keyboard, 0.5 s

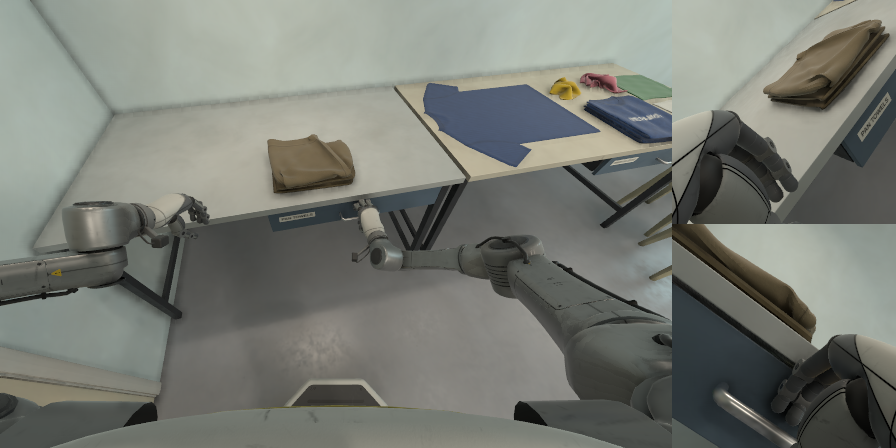R 84 711 602, -16 67 73, -15 -74 65, 36, tips 14 21 134, 25 76 135, 7 72 133, -11 76 131. L -358 517 397, 3 99 17, -21 17 -96, 26, tips 15 -29 134, 25 -72 136, 7 -72 135, -11 -73 132. Base. Head 0 52. Camera 1426, 0 79 62, 100 0 0

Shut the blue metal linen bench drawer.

R> d7 r26 s28 z2 thumb 0 2 0 middle -1 1 1
